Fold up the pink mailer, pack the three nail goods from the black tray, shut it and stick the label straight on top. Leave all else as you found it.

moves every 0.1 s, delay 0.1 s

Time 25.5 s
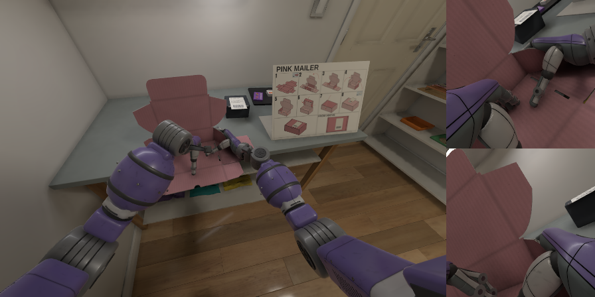C546 R486607364405529506498473596096t519488623i521605624m504607625r487607622e557598269 L476609342499600498494498400096t515512623i521394624m504392625r487393622e433588263 E489546

Rt495500500i500498500
Rt494500499 L503510498m505506502
Rt493500499i500498500 L503504498
Rt492499499i500498500 L501495497t500497501i500503501m503507502r500503500
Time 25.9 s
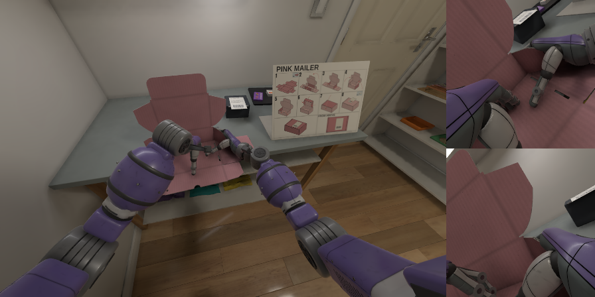C546 R486607364405530506498474597096t520489623i521604624m504607625r487607622e558598269 L476608341499600497494497400096t515512623i521394624m506392625r487393622e433587263 E489546

Rt491499499i500495502 L487484494496501500500t500492501i500508501m499511500r500508500e488492504
Rt490499499i500493502 L470476492500500500500t500489501i500511501m496510499r500512500
Rt489499499i500492503 L461482493504498500500t500488500i500513500m497509499r500512500
Rt488500499i500493502 L461493496508496501500t500488500i500512500m499511500r500512500
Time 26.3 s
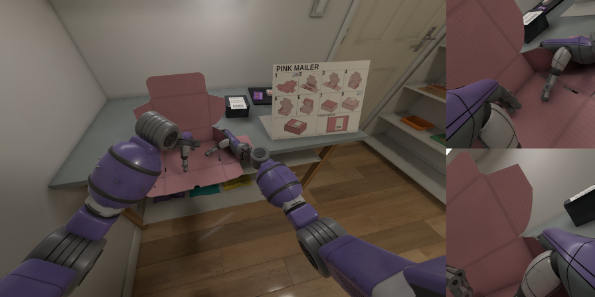C546 R486607364405530506498475597096t519487623i521602625m504607625r487607622e558598269 L464601338499600500495500400077t515500624i521408625m504406625r488407622e425585261 E489546

Rt488500499i500493502 L461499499510494502500t500496500i500502500m500502500r500506500
Rt487501499 L461501499511494501500t500484500i500508500m500506499r500507500
Rt487502499i500495501 L460502500511494501500t500495500i500504500m500503500r500503500
Rt486502499 L460501500511495502500m500505500r500503500
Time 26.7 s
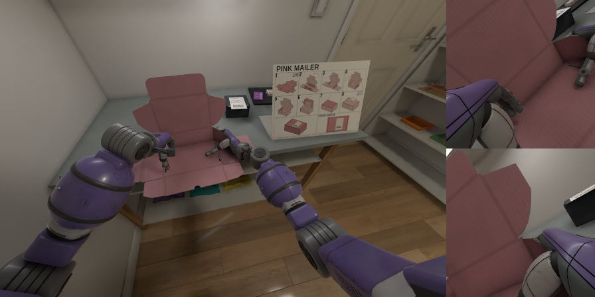C546 R486607364405529506498475597096t518486623i521599626m504607625r487607622e557598269 L446600338497599516504516401059t515488624i521416625m504413625r488414622e415588249 E489546

L461501500511495502500t500495500i500504500m500503500
Rt485503499 L461502499511494501500t500502500i501500500m500502500r500501500
Rt484503499i500496501 L460502499512494501500i500499500
L462502501511494502500i500498500e486499474
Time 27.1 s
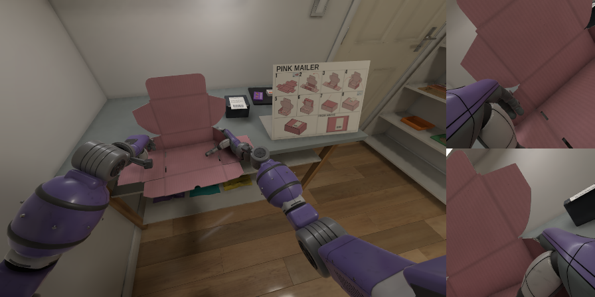C546 R486607364405529506498475597096t518487623i521599626m504607625r487607622e557598269 L432600339494595530510531405058t515489624i521416625m504415625r488415622e407588237 E489546

Rt483503499 L465504510509495501500e491498486
L472506521507496501500e498499500
L486508529
Rt483504499i500495501 L500508530
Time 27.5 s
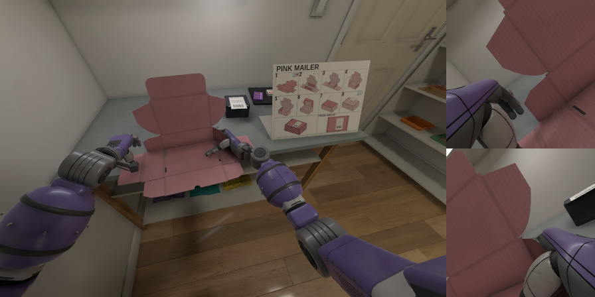C546 R486607364404529506498475597096t518487623i521599626m504607625r487607622e558598269 L420602346490592539515540410060t515491624i521416625m504415625r488415622e406588236 E489546

L513506516499502501500
Rt482504499 L520503497497505501500
Ri500495501 L519500481494509502500
L516499474491513503500
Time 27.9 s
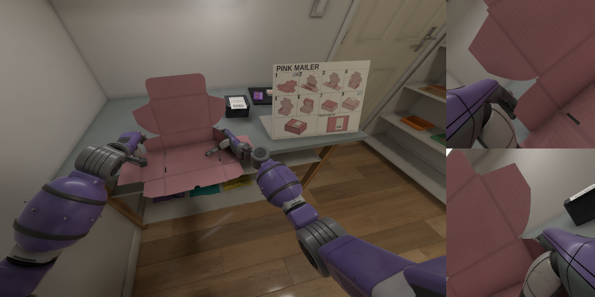C546 R486607364404529505498475597096t517487623i521597626m504607625r487607622e557598269 L427603345491593534506535407061t515491624i521415625m504415625r488415622e407587239 E489546

Ri500496501 L520499476491514502500
L526499483492513502500
Rt482504498 L532500493495510502500i501502500
Rt481504499 L536500502498506501500
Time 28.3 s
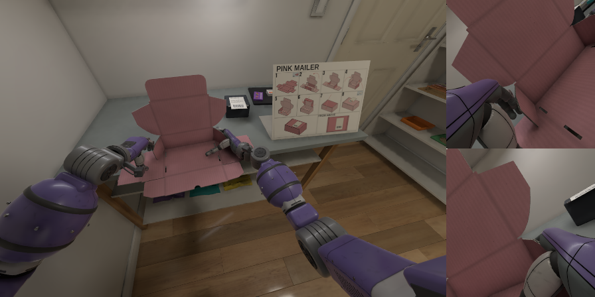C546 R486607364404529505498475597096t517487623i521596627m504607625r487607622e557598269 L439603338493596527489527404060t515491624i521416625m504415625r488415622e404585238 E489546

Rt480504498 L536500511499503501500
Rt480505498i500498500 L533500518
Rt480504498 L527500522
Rt480504498 L520500521500499499500
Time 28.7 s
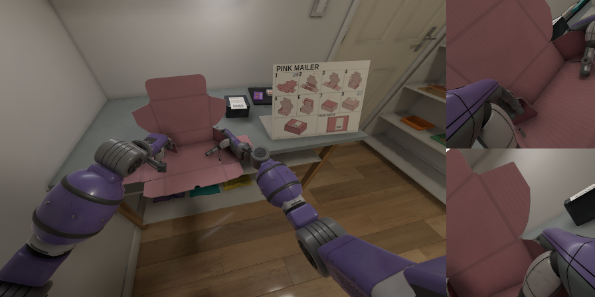C546 R486607364404528505498475597096t517488623i520596626m504607625r487607622e557598269 L451603344493596527487526404059t515491624i521417625m504416625r488415622e413588248 E489546

Rt479504498i500499501 L510500514
L501501504i500499500
L485501488500502500500
Rt480504498i500496501 L470501475500503501500e469494471
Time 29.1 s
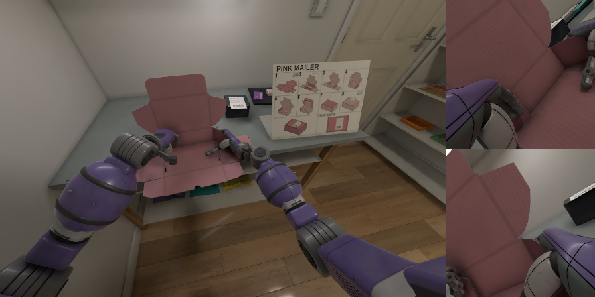C546 R486606364404528505498476597096t516487623i520600626m504607625r487607622e557598269 L451602345494596527487526404060t515491624i522416625m504416625r488415622e414587249 E489546

L459502474500500500500e465491466
Ri501497500 L458501481500497499500
Rt479505497 L472501490500497499500
Ri501499500 L490501498
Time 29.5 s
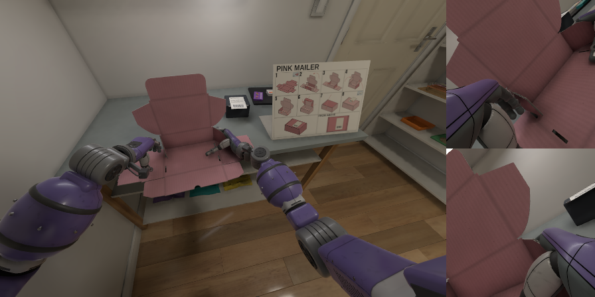C546 R486606364404528505498476597096t516488623i521598626m504607625r487607622e558598269 L436603337493596527489527404060t515491624i522416625m504416625r488415622e402584237 E489546

Ri500498501
Rt477505497i500497502
Rt479504498i500497501
Rt480504498
